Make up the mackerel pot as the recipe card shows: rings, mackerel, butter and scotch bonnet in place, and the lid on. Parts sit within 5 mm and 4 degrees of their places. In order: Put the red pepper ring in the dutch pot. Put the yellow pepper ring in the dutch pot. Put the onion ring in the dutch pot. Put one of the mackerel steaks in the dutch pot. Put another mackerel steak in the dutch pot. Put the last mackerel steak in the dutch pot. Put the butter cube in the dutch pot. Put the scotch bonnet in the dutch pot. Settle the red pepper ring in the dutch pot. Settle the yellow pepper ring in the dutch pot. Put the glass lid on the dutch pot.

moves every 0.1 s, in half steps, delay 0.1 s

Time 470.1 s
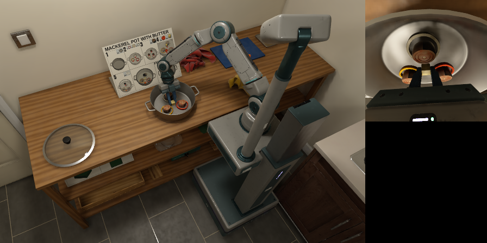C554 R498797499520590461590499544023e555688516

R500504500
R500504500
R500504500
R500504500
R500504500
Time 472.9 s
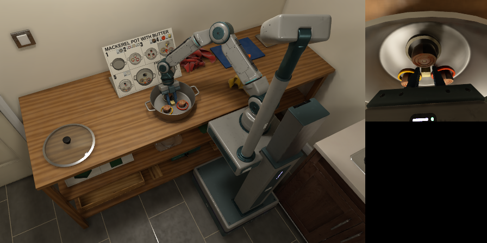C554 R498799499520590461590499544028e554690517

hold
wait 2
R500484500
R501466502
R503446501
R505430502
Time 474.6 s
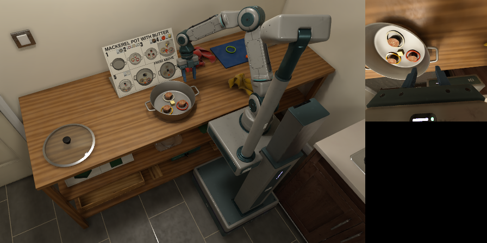C554 R524765517517592465592499540047e583663507

R583500565510510502500
R583498565510508502500
R581500566512508501500
R580502565512510501500
R581504566510510502500e543494498
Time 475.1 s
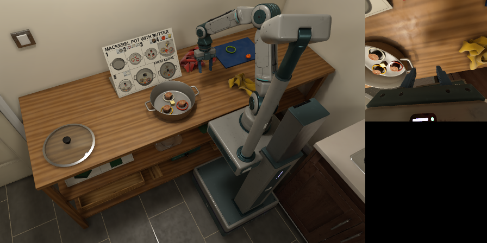C554 R546765534512595472595497531052e596658504

R582508568510510502500
R581508571512510503500
R580508569512510503500
R577508568512510501500
R575512569510512502500
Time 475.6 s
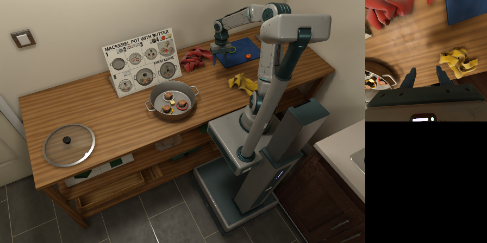C554 R570767553507598481598497521052e607658505

R575514569510510502500e537514518
R578516570512510501500
R578516570512510501500
R575514569510508502500
R578514570510508502500
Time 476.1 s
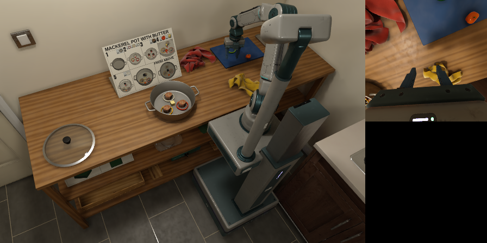C554 R589770570504599489599498512052e614661509

R580518569510508502500
R575522569507506501500
R574524570507506501500e538540535
R568526568505506502500
R564528563504504500500
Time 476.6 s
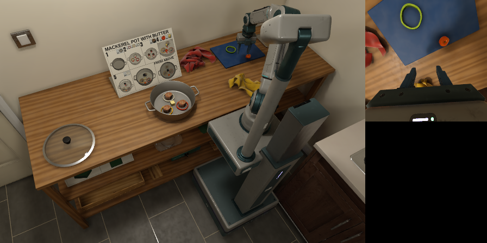C554 R611776590501600496600499505052e626672519

R554532555
R542534544
R529532531
R518526520
R507514510
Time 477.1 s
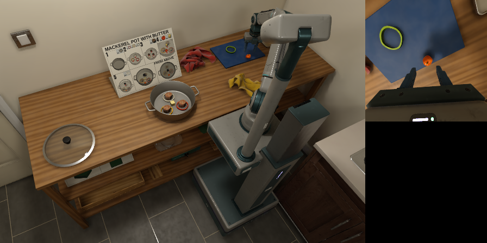C554 R623784602501600497600499503052e630683527

hold
R500500500
hold
R500502500
R500508500
R500516500
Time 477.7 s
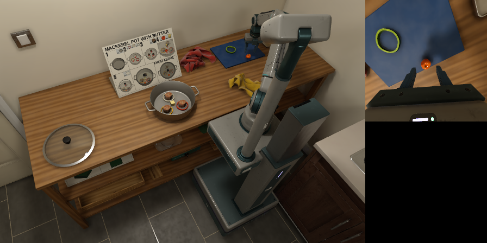C554 R624786603501600498600499503052e630684527

R500526500
R500534500
R499536503
R499536503
R501528502
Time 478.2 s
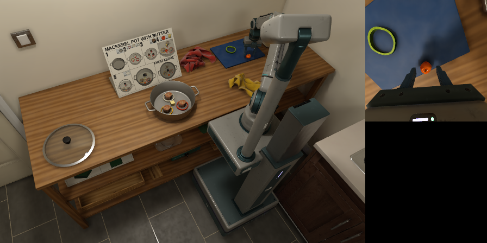C554 R624794603501600498600499504052e630688530

R502522499
R502512499
hold
hold
hold
R500500500500500500497
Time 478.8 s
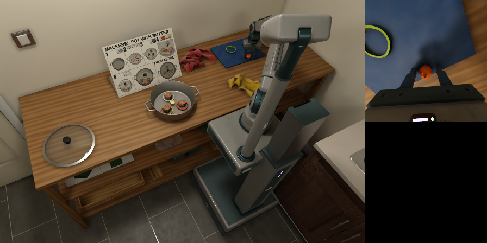C554 R624798603501600498600499503052e630690531

R500500500500500500509
R500500500500500500497
hold
R500498500500500500497
hold
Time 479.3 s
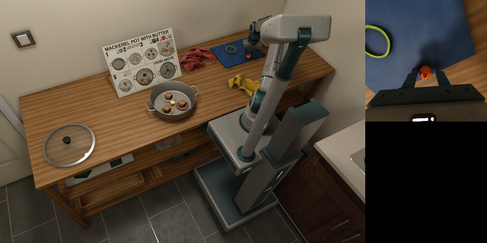C554 R624798603501600498600499503043e630690531

R500500500500500500497
hold
R500500500500500500497
hold
R500500500500500500497
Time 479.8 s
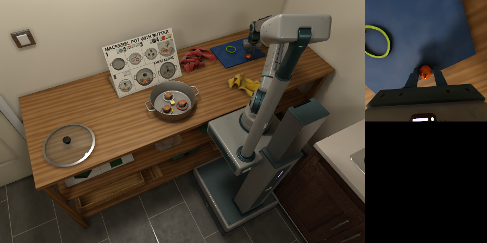C554 R624798603501600498600499504037e630690531

hold
R500500500500500500497
hold
hold
hold
hold
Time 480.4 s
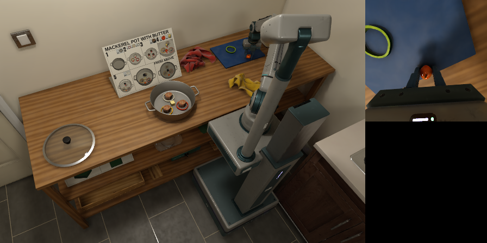C554 R624798603501600498600499504032e630690531

hold
R501480497
R498458496500496500500e508478483
R493438490500488500500
R485432482500480500500
R472426469500470500500
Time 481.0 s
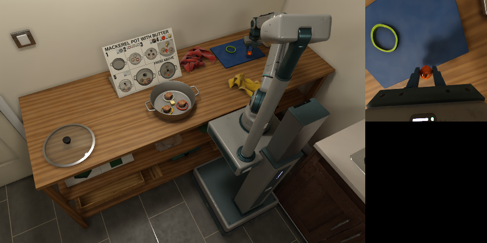C554 R623788602501600498600499509032e631685528

R462428456500464500500
R454438448498462501500
R447452447498462501500
R445464448500462500500
R448472449500462500500
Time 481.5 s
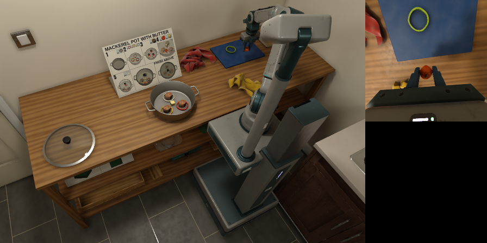C554 R612772590502600499591499542032e629671517

R450476448498462501500
R452480447498462501500
R452484447500460500500e495476469
R452488447500460500500
R454490448498462501500
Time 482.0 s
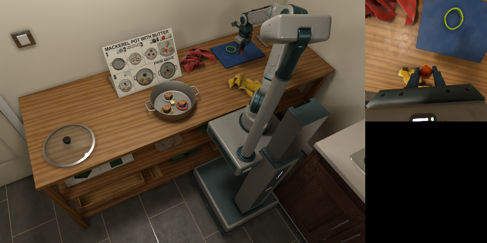C554 R598767576503600500570499571032e625662507

R454490453498462501500
R455492455500462500500
R456494456500462500500
R458494456500462500500
R459494455498462501500
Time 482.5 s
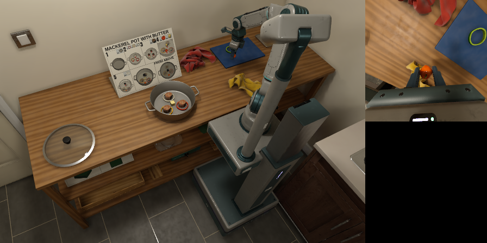C554 R585765562503600500537499593032e622657500

R459494457498462501500
R458494460500462500500
R458496460500462500500e495494489
R459496459500464500500
R462496460500464500500
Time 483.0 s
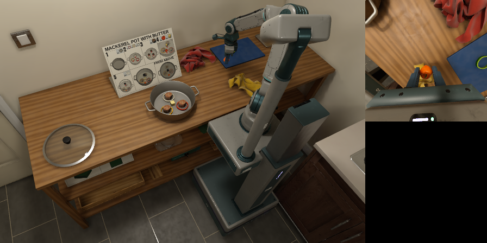C554 R574763552503600501503499600032e619654496

R459496459498462501500
R459498457498460501500
R459500457500460500500
R458498460500462500500
R458498460500462500500
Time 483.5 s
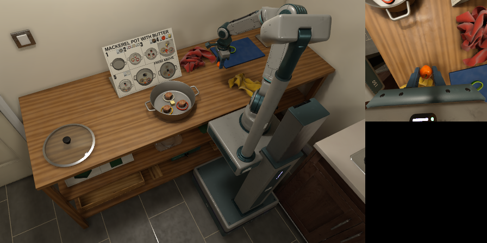C554 R562763541502600502467499595032e616653494

R458498462500462500500e496502506
R458498462500462500500
R458498460498462501500
R459498457498462501500
R460498457500462500500
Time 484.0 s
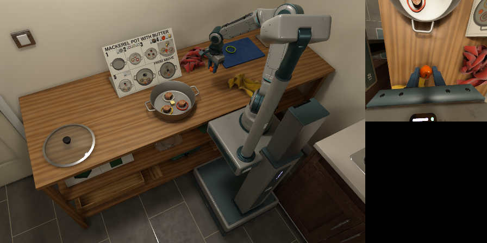C554 R552762531502600502439499579032e615653495

R461498458501462502500
R459500457500462500500
R457502454498462501500
R452500454498462501500
R451500456500462500500
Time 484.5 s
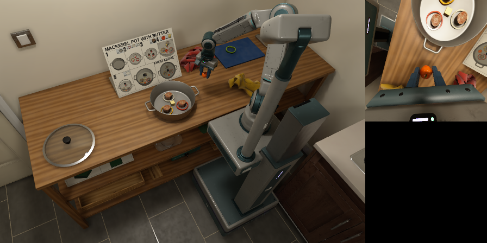C554 R539762518500600502413499550032e610655499

R451500456500462500500
R450500453500462500500
R451502450500462500500
R450504448501462502500
R447508447499462503500
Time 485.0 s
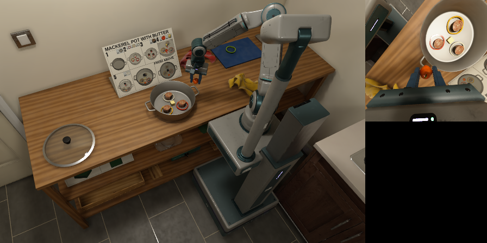C554 R526763505500600503401499516032e600658504

R445512446498462501500e447526529
R444518444500464500500
R443526443500464500500
R447542441500462500500
R452562443500462500500
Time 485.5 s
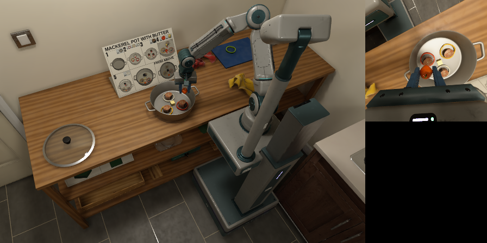C554 R511769490499600502402500481032e583665510

R465582457501470502500e423550524
R483592473501480502500
R493590485499490503500
R498578492
R500558496
